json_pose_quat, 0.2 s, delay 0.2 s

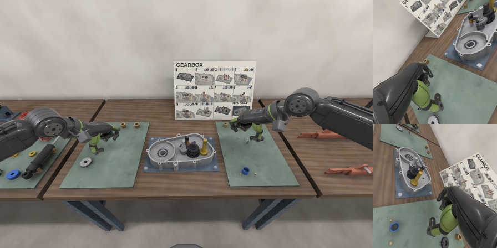R 490 -216 119, 0 0 -100, 64 77 0, 30, tips 15 16 107, 16 78 107, 6 43 74, -10 40 66, -21 39 59. L 471 300 83, -3 -1 -100, -90 44 2, 30, tips 16 -16 107, 16 -78 108, 6 -44 74, -10 -40 66, -21 -39 59. Base. Head 0 43. Camera 105 0 542, 73 0 -68, 0 -100 0
{"right": {"position": [0.490, -0.216, 0.119], "rotation": [0.001, -0.339, -0.941, 0.000], "gripper": 0.030, "thumb": [0.015, 0.016, 0.107], "index": [0.016, 0.078, 0.107], "middle": [0.006, 0.043, 0.074], "ring": [-0.010, 0.040, 0.066], "little": [-0.021, 0.039, 0.059]}, "left": {"position": [0.471, 0.300, 0.083], "rotation": [0.013, 0.528, -0.849, -0.005], "gripper": 0.030, "thumb": [0.016, -0.016, 0.107], "index": [0.016, -0.078, 0.108], "middle": [0.006, -0.044, 0.074], "ring": [-0.010, -0.040, 0.066], "little": [-0.021, -0.039, 0.059]}, "base": [0.000, 0.000, 0.000], "head": [-0.001, 0.751]}

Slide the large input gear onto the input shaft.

{"right": {"little": [-0.021, 0.039, 0.060]}, "left": {"position": [0.456, 0.378, 0.060], "rotation": [0.014, 0.635, -0.772, -0.012], "thumb": [0.016, -0.015, 0.107], "ring": [-0.010, -0.040, 0.065], "little": [-0.021, -0.039, 0.060]}, "head": [0.001, 0.751]}
